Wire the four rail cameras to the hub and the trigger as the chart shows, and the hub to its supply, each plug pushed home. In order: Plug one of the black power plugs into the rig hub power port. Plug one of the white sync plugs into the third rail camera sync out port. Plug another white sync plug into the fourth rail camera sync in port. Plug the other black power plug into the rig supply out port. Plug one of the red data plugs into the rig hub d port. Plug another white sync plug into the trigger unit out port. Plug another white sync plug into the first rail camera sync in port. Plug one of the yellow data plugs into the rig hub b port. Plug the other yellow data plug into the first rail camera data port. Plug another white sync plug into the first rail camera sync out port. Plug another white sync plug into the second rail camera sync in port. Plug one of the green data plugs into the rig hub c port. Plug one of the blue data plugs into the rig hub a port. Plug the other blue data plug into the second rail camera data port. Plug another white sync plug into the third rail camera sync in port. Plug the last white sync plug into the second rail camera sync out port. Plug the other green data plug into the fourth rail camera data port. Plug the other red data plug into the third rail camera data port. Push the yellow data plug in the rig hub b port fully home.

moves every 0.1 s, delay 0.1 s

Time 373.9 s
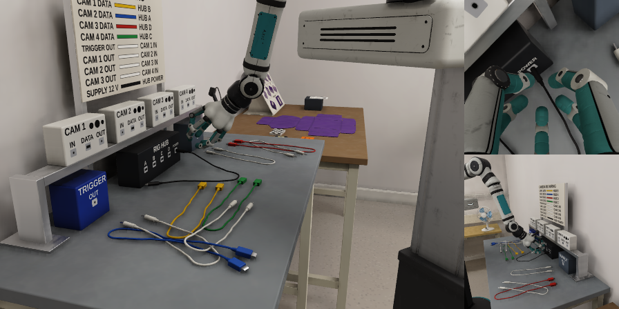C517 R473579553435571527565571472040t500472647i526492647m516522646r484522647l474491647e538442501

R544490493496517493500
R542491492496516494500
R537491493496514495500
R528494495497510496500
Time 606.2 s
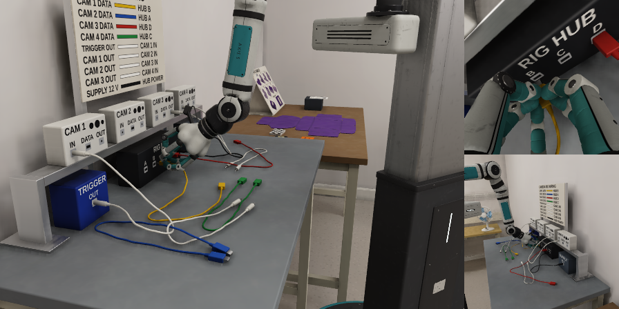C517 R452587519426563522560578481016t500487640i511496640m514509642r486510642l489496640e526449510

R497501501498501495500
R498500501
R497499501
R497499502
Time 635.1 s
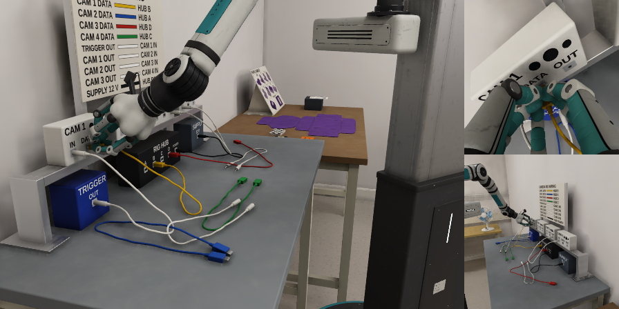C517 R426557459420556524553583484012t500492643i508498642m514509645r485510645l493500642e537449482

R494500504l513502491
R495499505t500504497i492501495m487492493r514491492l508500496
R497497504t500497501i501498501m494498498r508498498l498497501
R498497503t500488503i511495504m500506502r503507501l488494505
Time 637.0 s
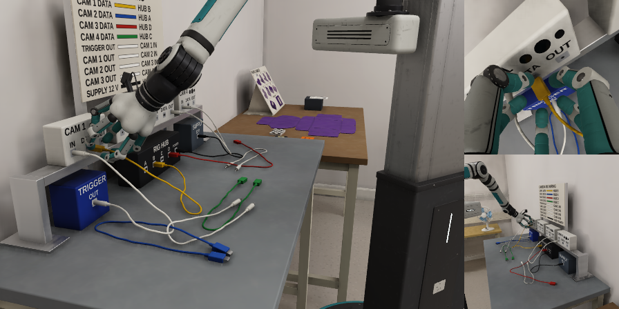C517 R429559459429567521564574481043t500471646i527491646m517524646r483524646l473491646e537446484

hold
hold
R503500500t500503500i497501500m498498500r501498500l503501500
R503501500t500506500i494502500m496495500r503495500l506502500
Rt500509500i491503500m495493500r505493500l509503500
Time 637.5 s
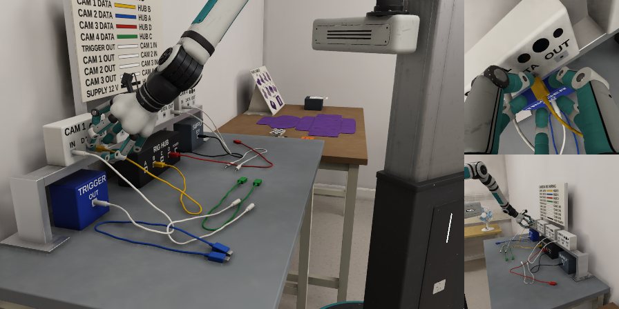C517 R429560459429567521564574481040t500473646i526492646m516523646r483523646l474491646e537446484

Rt500511500i489503500m494491500r506491500l510504500
R500499501t500504500i495501500m494492500r506491500l505502500
R498498501t500504500i495502500m497496500r503496500l505502500
R496497502t500503500m498497500r503497500l504501500
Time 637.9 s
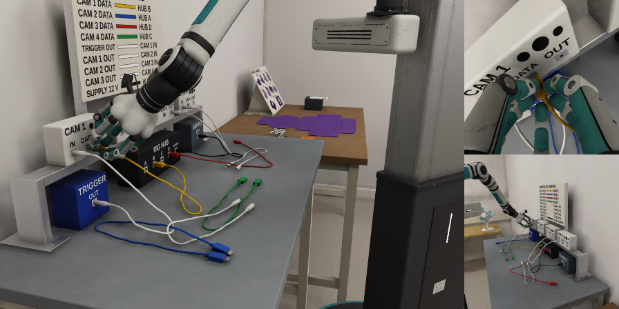C517 R429560459429567521564574481020t500482646i517494647m510514647r489514647l483494647e537447484

R495495502t500503499i495502498m498497498r502498498l504501498
R493493502t500504497i492502495m496493495r504494496l507502495
R491492503r503494496l506502496
R490494504
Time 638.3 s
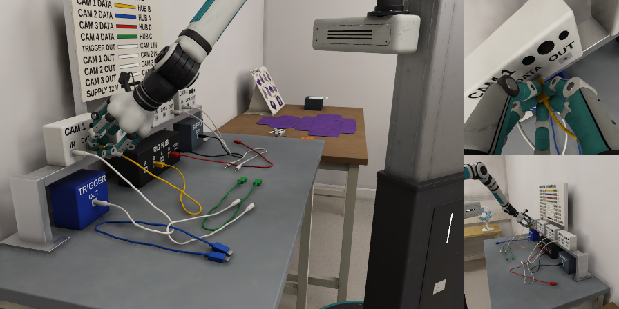C517 R427559458429567521565574481017t500486645i514496646m509515646r490515646l487496645e537447484

R489497505i495501497
R491498505m497492496
hold
hold
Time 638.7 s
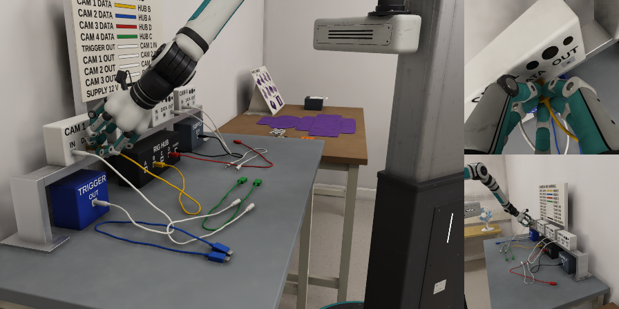C517 R426558459429568520565574481018t500487644i512496644m509517646r491516646l489497644e536448485

R494498504
R497499503
R500499501l502500499
R501499501t500498501i499501500m498493498r501494498l499500500
R502499502t500495502i504500501m500498499r499498499l495499501
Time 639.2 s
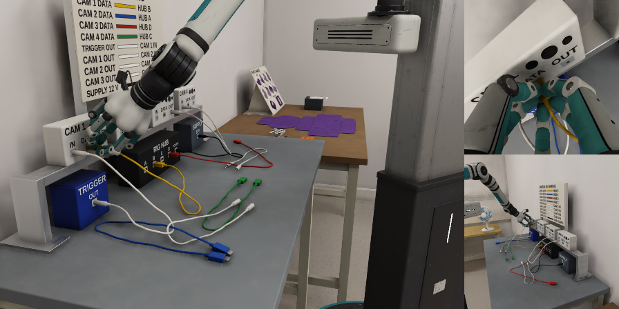C517 R426558459429568521565574481017t500487644i512495644m509516646r491515646l489496644e536448484

R503498501t500490503i510498502m504503501r496504501l490497503
R504498501t500495502i507499502m503501500r498502501l493499502
R505498500t500494501i508498502m505504501r496504501l492498502
Rt500495500i506498500m504505500r496505500l494498500
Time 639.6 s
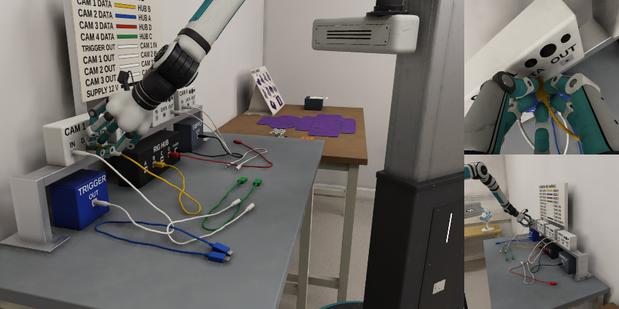C517 R427558459429567521564574481025t500479646i519494646m512517646r488517646l482494646e537447484

R503499501t500495500i505499500m503504500r497504500l495498500
Ri503499500l497499500
hold
hold
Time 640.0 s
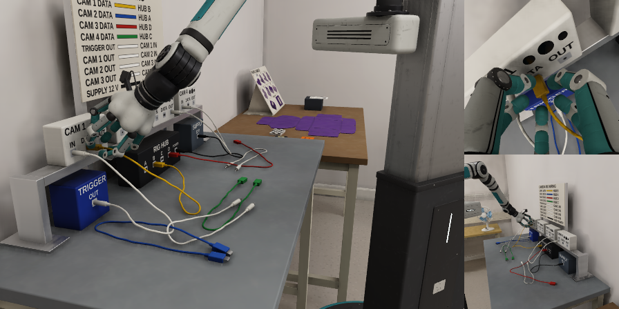C517 R428558458429567521564574481036t500474647i524492646m515521647r485521646l476492646e537446484

R504487500500500499500
R509474498
R518467495499501496500
R527470494497503493500
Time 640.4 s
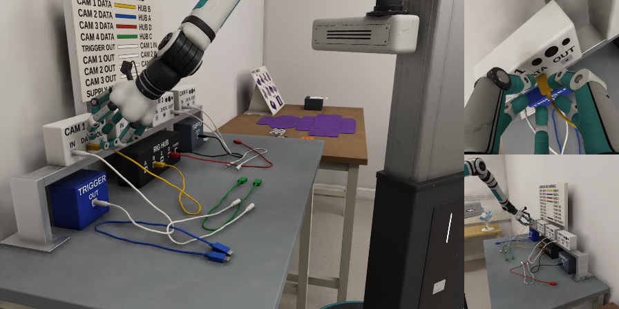C517 R431552457430568521565573481036t500474647i524492646m515521647r485521647l475492646e539441484

R535476498495513490500
R542485504494523487500
R548491507492532485500
R552494512490540484500
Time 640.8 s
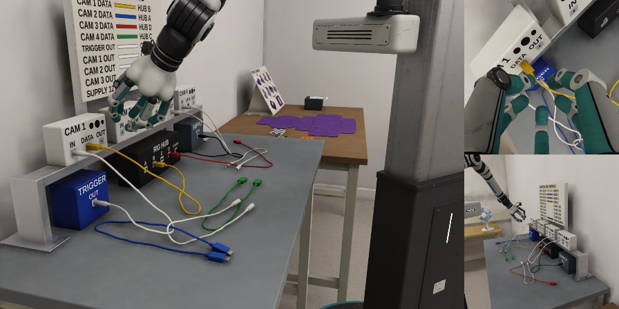C517 R447543457446579529568561459036t500474647i525492646m515521647r485521647l475492646e545428483

R555499514487544486500
R557504514485545488500
R559517513484544490500
R559533513484541493500
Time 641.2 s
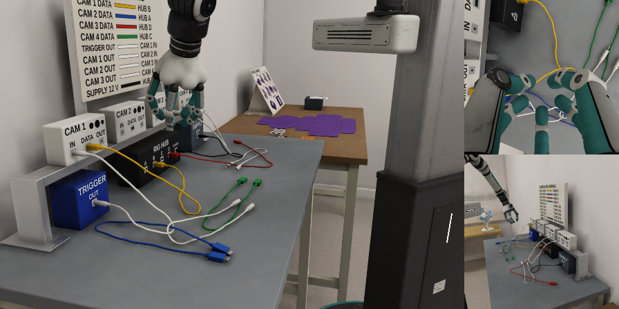C517 R471544462483593533537537415036t500474647i525492647m515521647r485521647l475492646e547422485

R558545512485537496500t500498500i502500500m501502500r499502500l498500500
R556550510487533498500t500499500i501500500m500501500r499500500l499500500
R552551510488530500500t500497500i503499500m502503500r498502500l497499500
R549552511489528501500t500499500i501500500m500501500r499500500l499500500
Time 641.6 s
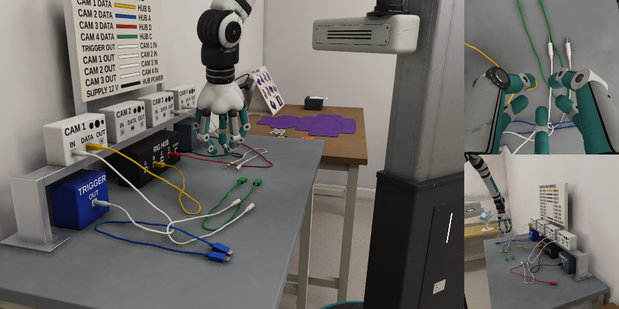C517 R495564466501599517489517402038t500473647i526492647m516522647r484522647l474492646e547420488

R539550511491523502500t500497500i504499500m502503500r498503500l497499500
R526547509494517502500t500499500i501500500m501500500r500501500l499500500
R515538507497511501500t500496500i503499500m502503500r498504500l496499500
R506525505498506500500i503499500m502502500r498503500l497499500
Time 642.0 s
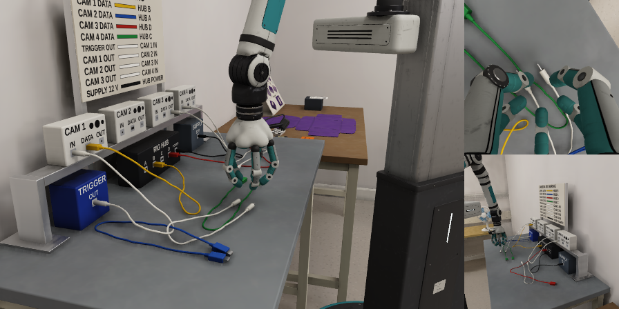C517 R510585470501600506459506409043t500470647i528491647m517524647r483523647l472491646e543427487

R502513503
R501508502500501500500
R501504501
hold
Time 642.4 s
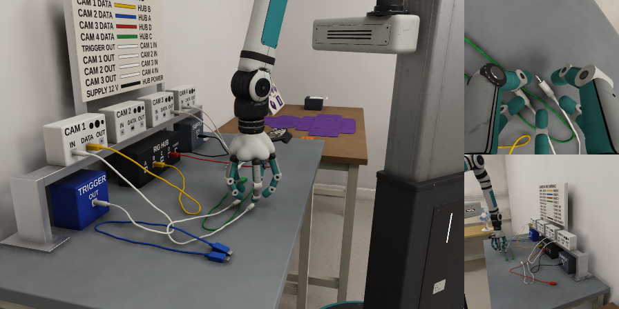C517 R510591470502600505455505411049t500467647i531490647m519526647r481526647l469490646e541433486

hold
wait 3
R500499500
hold
hold
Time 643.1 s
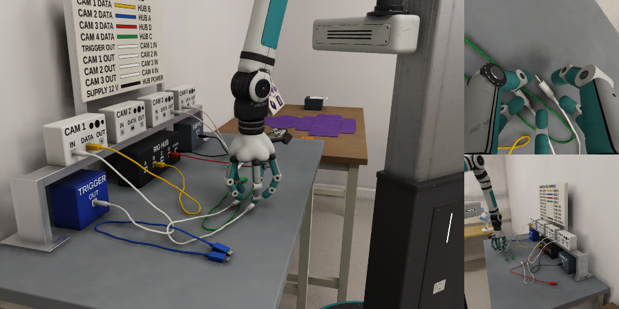C517 R510591470502600505455505411049t500467647i531490647m519526647r481526647l469490646e541433486

R501500500
R499505497t500504500i496501500m498497500r502497500l503501500
R498510495500499500500t500501500i498500500m499499500r501499500l501500500
R498512496t500501500m499499500r501498500l502500500
R499511498t500502500i498501500m499498500r501498500l502500500
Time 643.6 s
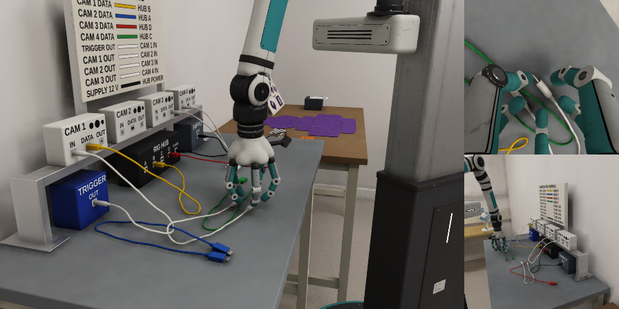C517 R509594469502600505456506411045t500470647i529491647m518524647r482525647l471491646e540436485

R500507500t500505500i495502500m497496500r503496500l504501500
R500503501t500505500r503496500l504501500
R500501501t500505500i495501500m497496500r503496500l504502500
R501502502t500502500i499500500m499499500r501499500l502501500
